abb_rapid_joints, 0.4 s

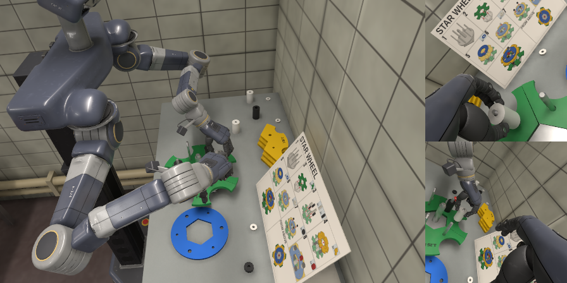R joints 94 76 -69 106 120 -82 -49, 370 -298 315, 10 19 -98, 46 86 21, 96, tips 15 -12 123, 24 106 124, 6 106 126, -10 40 66, -21 39 60. L joints 19 64 -96 113 28 -82 73, 392 -43 149, 1 -1 -100, -92 39 -1, 25, tips 16 -25 125, 25 -65 125, 6 -64 126, -10 -43 56, -22 -41 51. Torso joints 691. Base. Camera 390 -835 974, -2 72 -69, 100 -5 -7
T_ROB_R: MoveAbsJ [94.3,76.1,-69.4,106.4,120.2,-81.5,-49.0], vmax, fine, tool0;
T_ROB_R: g_MoveTo 96.0;
T_ROB_R: Set_thumb [15.3,-12.2,122.6];
T_ROB_R: Set_index [24.0,106.1,124.1];
T_ROB_R: Set_middle [6.0,105.5,125.7];
T_ROB_R: Set_ring [-9.5,40.0,65.8];
T_ROB_R: Set_little [-21.0,38.9,59.8];
T_ROB_L: MoveAbsJ [18.8,64.1,-96.3,112.8,27.9,-81.8,72.7], vmax, fine, tool0;
T_ROB_L: g_MoveTo 24.8;
T_ROB_L: Set_thumb [16.0,-24.9,124.5];
T_ROB_L: Set_index [24.6,-64.9,125.3];
T_ROB_L: Set_middle [6.3,-64.3,126.0];
T_ROB_L: Set_ring [-10.0,-43.1,55.9];
T_ROB_L: Set_little [-21.6,-41.5,51.2];
Set_torso [691.4];
Set_base [0.0,0.0,0.0];

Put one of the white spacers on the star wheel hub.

T_ROB_R: MoveAbsJ [94.4,76.1,-69.3,106.5,120.2,-81.5,-49.0], vmax, fine, tool0;
T_ROB_R: Set_thumb [15.2,-12.2,122.6];
T_ROB_R: Set_index [23.9,105.9,123.9];
T_ROB_R: Set_middle [6.0,105.2,125.9];
T_ROB_R: Set_ring [-9.6,40.0,65.4];
T_ROB_R: Set_little [-20.8,38.9,59.7];
T_ROB_L: MoveAbsJ [19.9,61.1,-100.9,110.4,23.3,-78.0,73.9], vmax, fine, tool0;
T_ROB_L: g_MoveTo 10.2;
T_ROB_L: Set_thumb [17.4,-47.1,118.4];
T_ROB_L: Set_index [22.7,-53.3,121.5];
T_ROB_L: Set_middle [5.7,-52.5,121.0];
T_ROB_L: Set_ring [-10.2,-43.4,55.6];
T_ROB_L: Set_little [-21.2,-41.2,51.4];
Set_base [-0.1,0.2,0.0];
